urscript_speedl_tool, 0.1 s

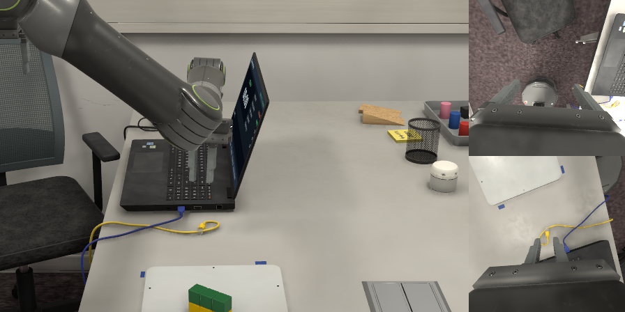R -65 653 1467, -5 97 -23, -98 0 22, 25. L -530 495 1709, 0 100 0, 100 0 1, 110. Camera 778, 0 38 92, 100 0 0

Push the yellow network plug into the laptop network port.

speedl(in_tool([-0.021, 0.000, 0.088, 0.00, 0.00, 0.00]), a=5) # right
rq_move(197) # right
speedl(in_tool([-0.002, 0.002, 0.092, 0.00, 0.00, 0.00]), a=5) # left
rq_move(0) # left
